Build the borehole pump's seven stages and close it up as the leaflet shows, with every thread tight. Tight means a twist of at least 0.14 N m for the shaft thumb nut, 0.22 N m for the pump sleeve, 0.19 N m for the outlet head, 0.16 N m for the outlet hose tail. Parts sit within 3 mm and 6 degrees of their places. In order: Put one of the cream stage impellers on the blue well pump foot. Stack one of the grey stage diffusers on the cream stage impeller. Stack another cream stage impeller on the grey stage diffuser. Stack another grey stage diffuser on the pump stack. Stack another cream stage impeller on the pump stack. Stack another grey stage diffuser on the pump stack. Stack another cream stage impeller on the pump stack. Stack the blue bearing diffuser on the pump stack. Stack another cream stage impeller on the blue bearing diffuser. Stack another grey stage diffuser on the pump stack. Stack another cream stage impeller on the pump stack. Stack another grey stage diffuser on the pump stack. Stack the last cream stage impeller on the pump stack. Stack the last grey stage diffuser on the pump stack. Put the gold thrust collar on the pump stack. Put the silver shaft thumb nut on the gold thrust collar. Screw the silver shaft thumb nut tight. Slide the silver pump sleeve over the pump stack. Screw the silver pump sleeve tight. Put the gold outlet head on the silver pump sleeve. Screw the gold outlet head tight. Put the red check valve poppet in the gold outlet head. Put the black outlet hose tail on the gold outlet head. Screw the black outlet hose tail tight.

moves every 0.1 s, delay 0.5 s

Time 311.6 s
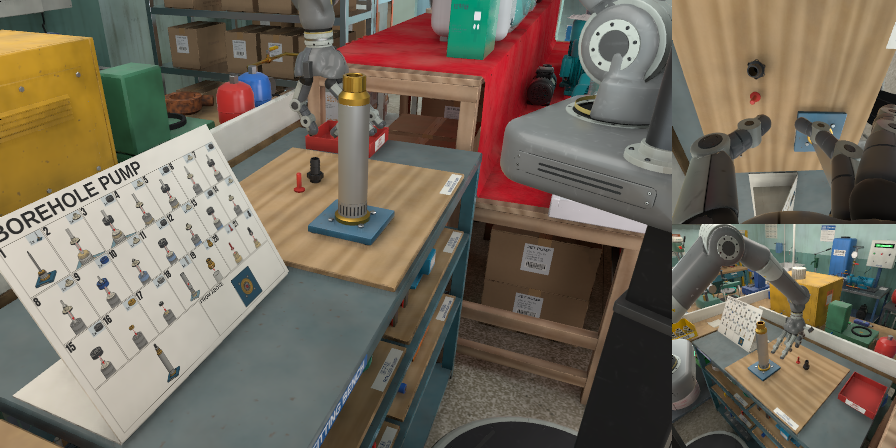C528 R492596540507600496590492457032t500470675i530622659m500525677r470624658e558470504

R498506500
R500501500
hold
hold
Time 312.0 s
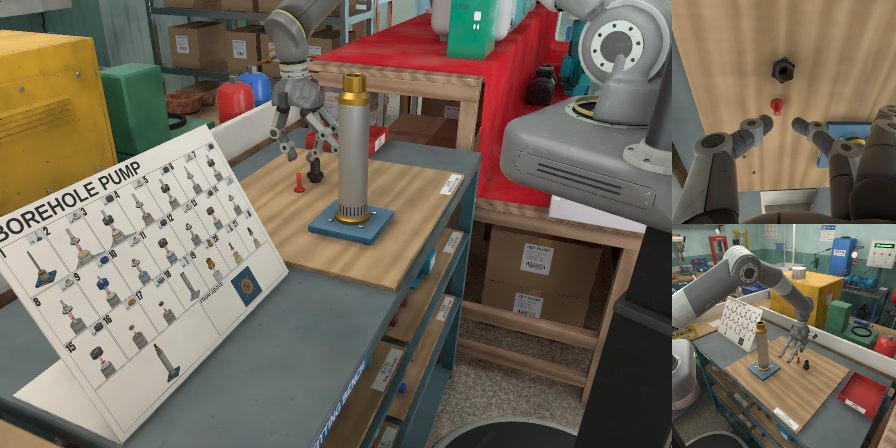C528 R479612544507600496590492457024t500473675i530621661m500521677r470624658e547487509

hold
R500506499
R500511499
R500512499
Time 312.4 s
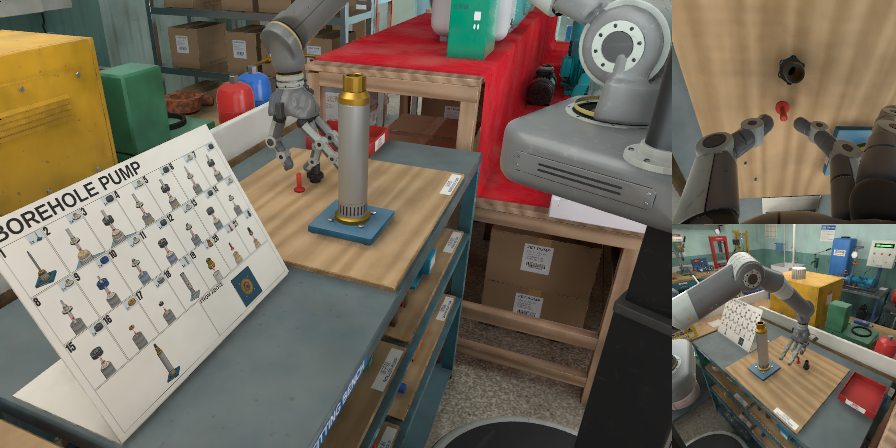C528 R478616545507600496590492458027t500473676i530623659m500524678r470625657e545490510

R500509499
R500506499
R500502500t500504500i500501499m500497500
Rt500505500m500496500
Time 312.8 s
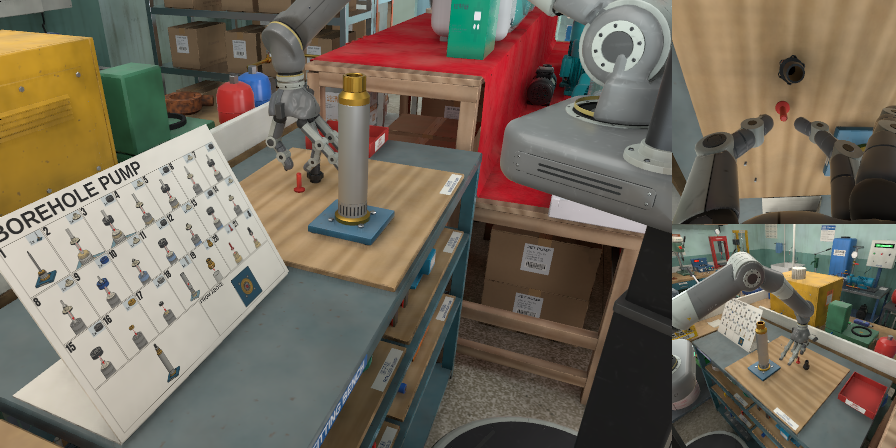C528 R478617544506600496590492458028t500473676i530623658m500524678r470625657e545490510

Rt500505500m500496500
Rt500505500i500502498m500496500
Rt500505500m500496500
Rt500505500m500496500
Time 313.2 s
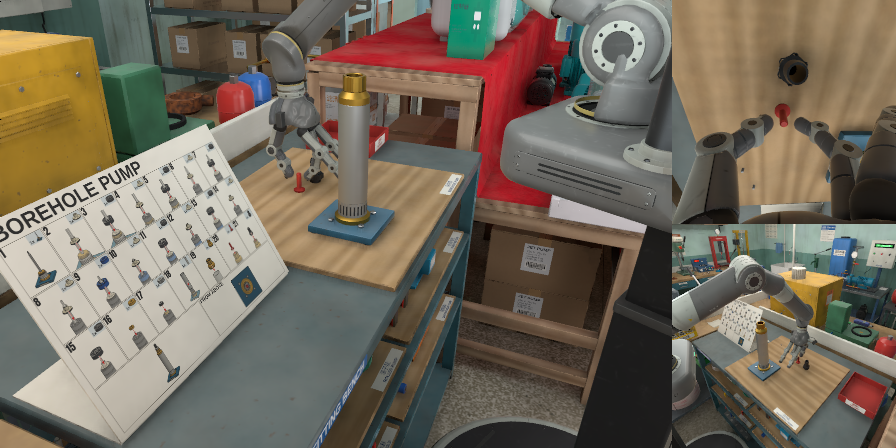C528 R478621544506600496590492457028t500473676i530623658m500524678r470625657e544493511

Rt500505500m500496500
Rt500505500m500496500
Rt500502500m500496500
Rt500502499i500502498m500496499r500499501
